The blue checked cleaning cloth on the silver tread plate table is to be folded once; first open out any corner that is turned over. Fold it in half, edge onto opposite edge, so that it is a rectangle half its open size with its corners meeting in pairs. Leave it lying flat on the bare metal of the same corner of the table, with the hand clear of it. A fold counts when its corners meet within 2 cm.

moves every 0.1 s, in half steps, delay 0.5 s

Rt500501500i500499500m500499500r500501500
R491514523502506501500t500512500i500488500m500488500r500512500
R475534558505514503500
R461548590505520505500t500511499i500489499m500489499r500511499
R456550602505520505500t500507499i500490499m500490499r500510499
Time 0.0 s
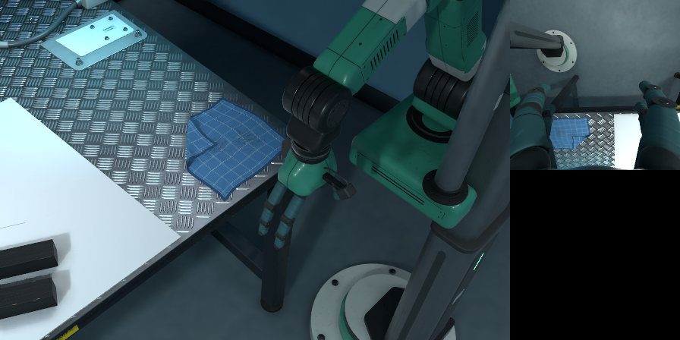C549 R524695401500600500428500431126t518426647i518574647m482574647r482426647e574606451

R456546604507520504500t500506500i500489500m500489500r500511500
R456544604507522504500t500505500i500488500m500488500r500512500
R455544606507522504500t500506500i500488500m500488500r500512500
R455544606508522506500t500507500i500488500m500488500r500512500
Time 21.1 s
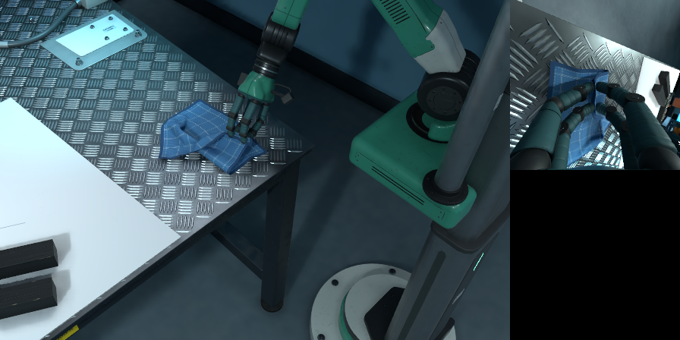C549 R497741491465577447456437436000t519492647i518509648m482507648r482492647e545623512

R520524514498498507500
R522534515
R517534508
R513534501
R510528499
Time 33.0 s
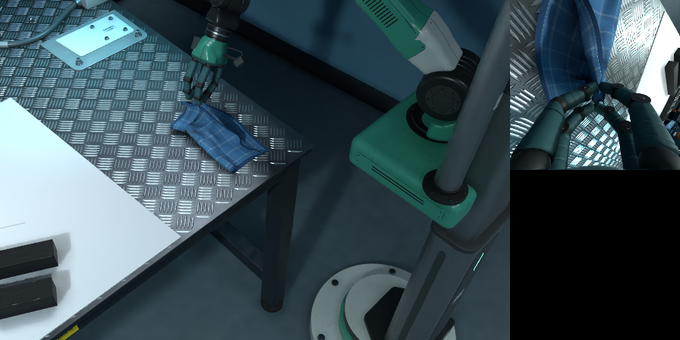C549 R470736519466582454459443428000t518498646i518513647m482504647r482493647e539633519

hold
R510516524492512502500
R519532549483522504500
R524548564477530506500
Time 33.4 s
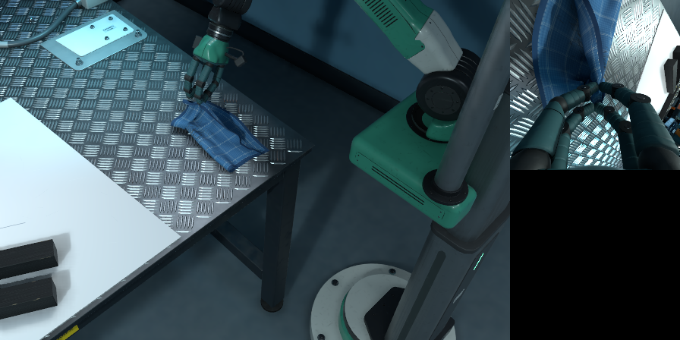C549 R470736519466582454459443429000t518498646i518513647m482504647r482493647e539633521

R518552555479530507500
R511548536487520505500
R505540521
R499526511
R499518502
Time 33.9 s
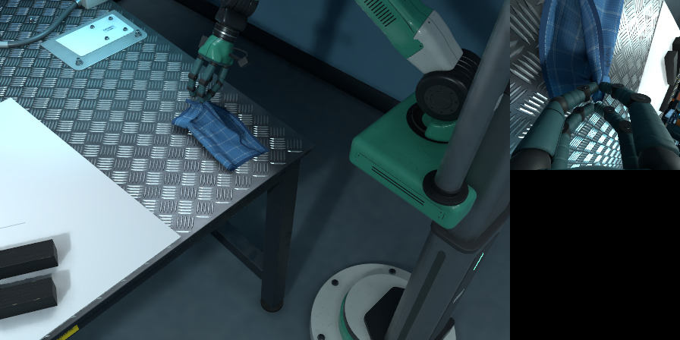C549 R472740525460578452454438437000t518498646i518513647m482504647r482493647e540635525

hold
R500504500
hold
hold
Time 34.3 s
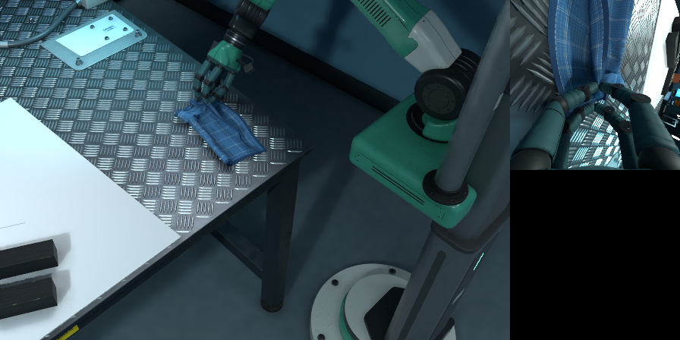C549 R474748531453573451450432447000t518498646i518513647m482504647r482493647e540642533

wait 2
R494490493t500504498i500491497m500491496r500509496
R489484488t500494499i500498498m500502498r500499498
R491486488t500483500i500507500m500515500r500488500
R497494497t500480500i500510500m500519500r500485500
R511496512i500511501
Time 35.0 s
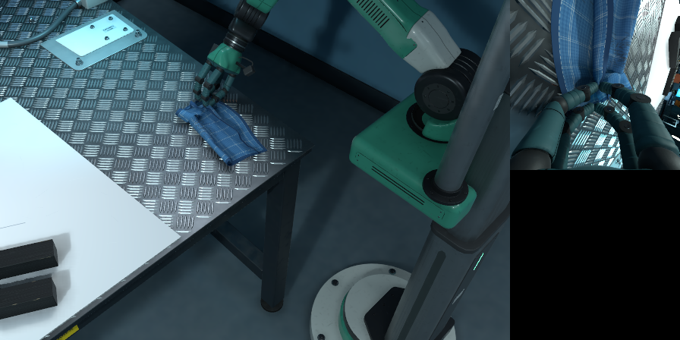C549 R474750531453573451449432447000t518498646i518513647m482504647r482493647e539644534

R524490523501500498500m500509500
R532478527510500489500
R527464526519500479500
R515442517528500472500
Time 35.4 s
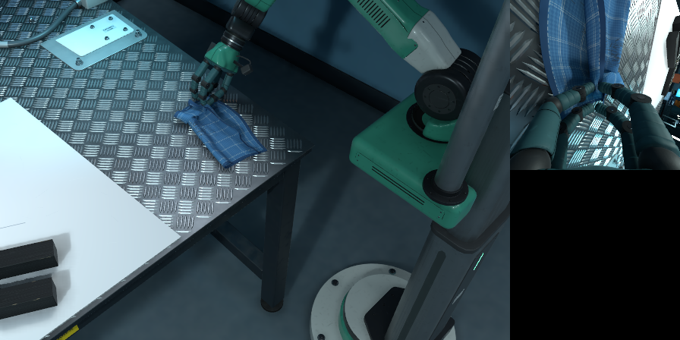C549 R472748530453573451449432447011t518488646i518515646m482510646r482488646e539643533

R502426510532500471500
R480420511532500471500
R462422520532500471500
R449424527529500470500
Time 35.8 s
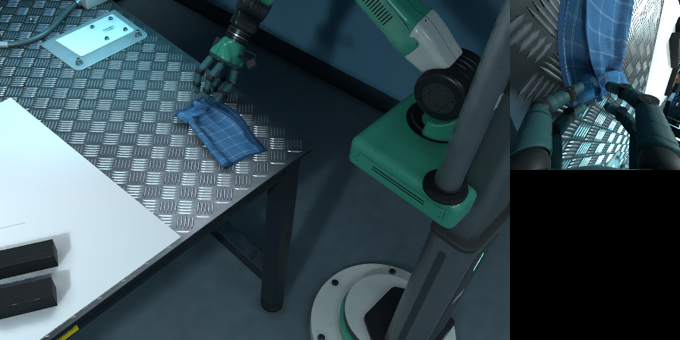C549 R477745534456577453447436445030t518477646i518523646m482523647r482478647e542640533

R450430529530500472500
R468454520520502481500
R486482510
hold
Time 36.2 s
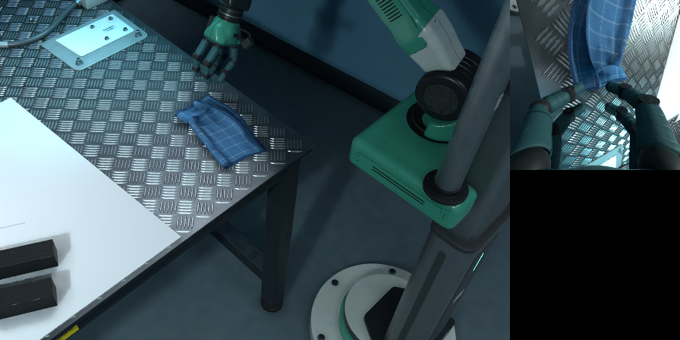C549 R476732537472591470437459434031t518477646i518523646m482523646r482477647e545630524

hold
hold
R503530479507494494500
R508558457512488491500
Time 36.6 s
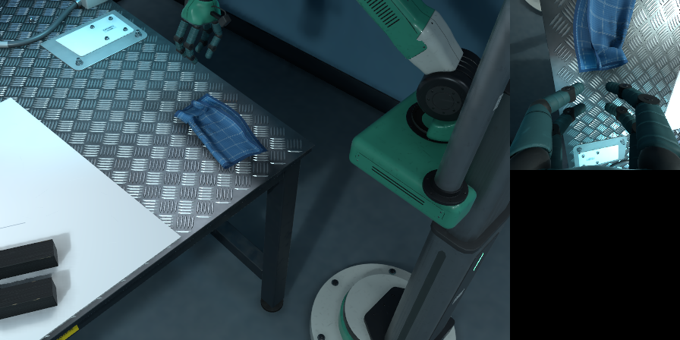C549 R469721542486598486432480430031t518477646i518523646m482523646r482477647e540631518

R509576436515486488500
R510574435515486488500
R510576442515486488500
R508578450515486488500
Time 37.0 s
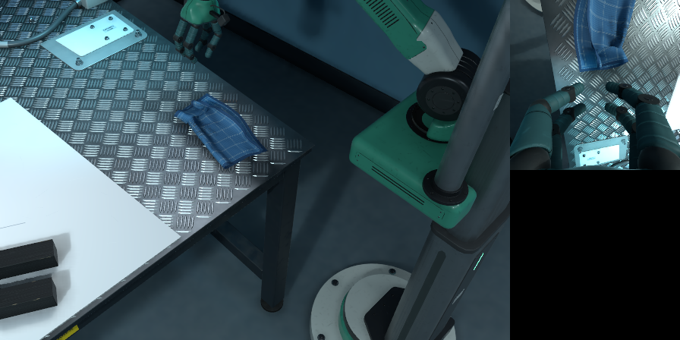C549 R469721542487598486432481430031t518477646i518523646m482523646r482477647e539631518

R505554470
R503524487503496497500
hold
hold
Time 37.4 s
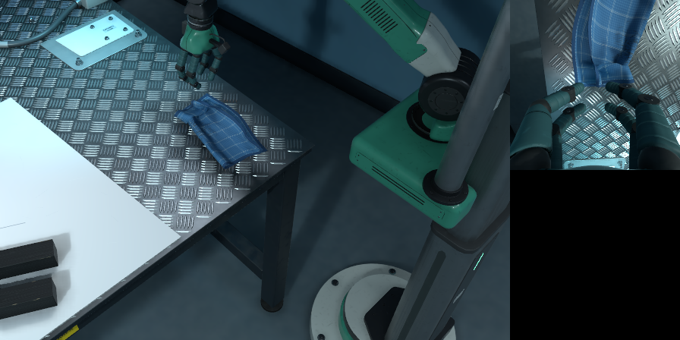C549 R471735531495600495438493422031t518477646i518523646m482523646r482477647e535633512

hold
R506510499496486501500
R512520499493476504500
R512530499493478504500
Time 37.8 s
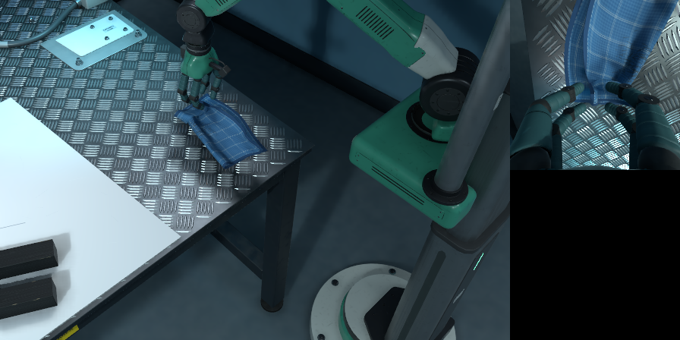C549 R472744526500600500441500419031t518477646i518523646m482523646r482477647e530637507

R506532500
R500528500500498500500
R500522500
R500512500
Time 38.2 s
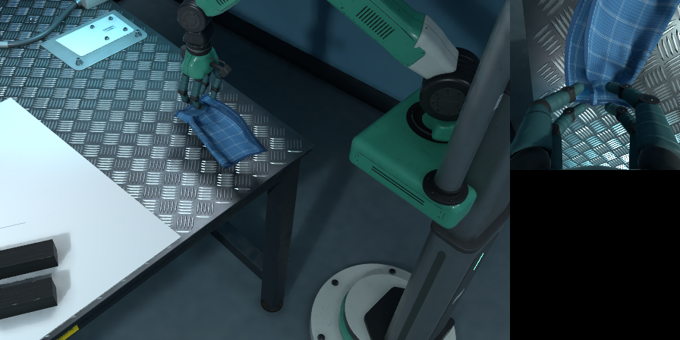C549 R472745526499600499446499416031t518477646i518523646m482523646r482477647e530637507

hold
hold
hold
Rt500504500i500495500m500495500r500505500
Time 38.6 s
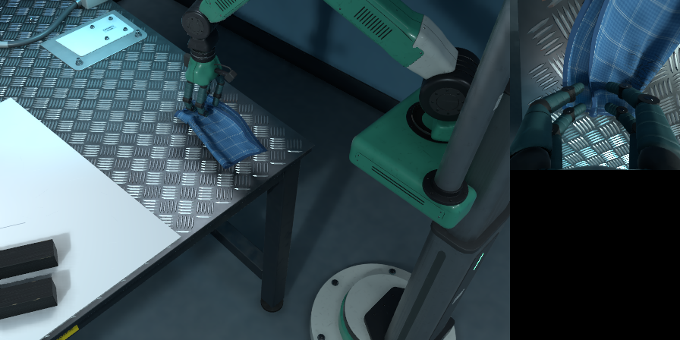C549 R473750526498600496452496413031t518477646i518523646m482523646r482477647e530639509

hold
Rt500504500r500505500
Rt500504500i500495500m500495500r500505500
Rt500504500i500495500m500495500r500505500
Rt500504500i500495500m500495500r500505500
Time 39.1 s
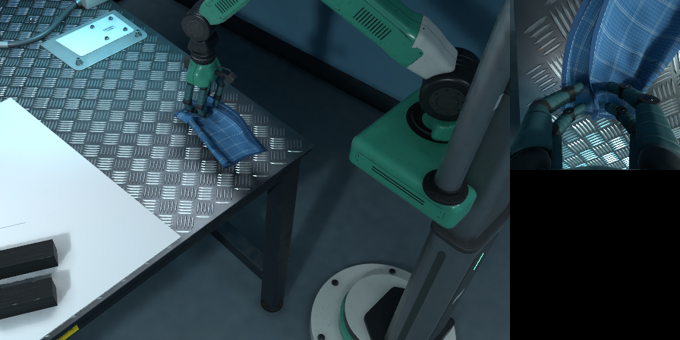C549 R474751526498600497451496413031t518477646i518523646m482523646r482477647e529639509

Rt500504500i500495500m500495500r500505500
Rt500504500i500495500m500495500r500505500
Rt500504500i500495500m500495500r500505500
Rt500504500i500495500m500495500r500506500
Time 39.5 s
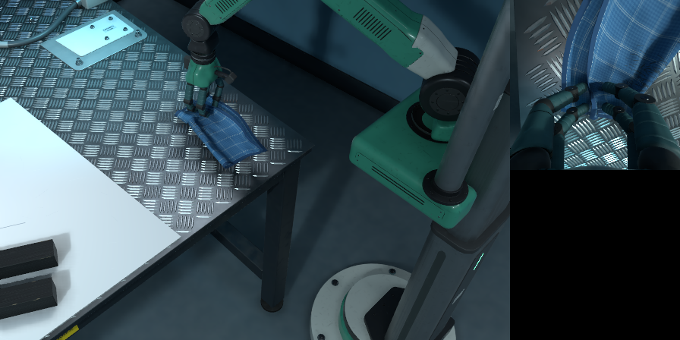C549 R474751526498600497451496413020t518482646i518518647m482517647r482483647e529639509

Rt500504500i500495500m500495500r500506500
Rt500504500i500495500m500495500r500506500
Rt500504501i500495500m500494500r500506500
Rt500505500i500494500m500493499r500507499
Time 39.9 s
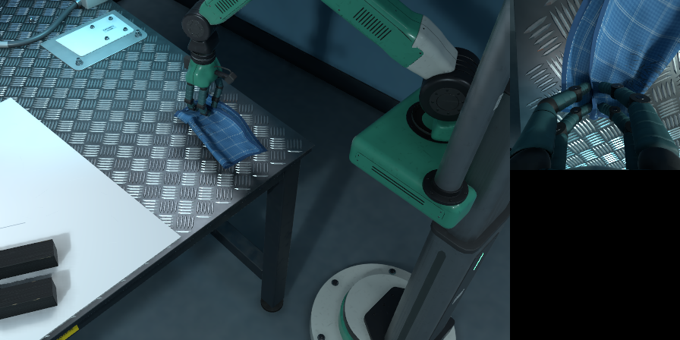C549 R474751526498600497451496413009t518487646i518512647m482511647r482489647e529639509

Rt500506499i500493499m500492498
Rt500508499i500492499m500495498r500505498
Rt500507497i500491496m500490496r500510496
Rt500510495i500486493m500485493r500516493
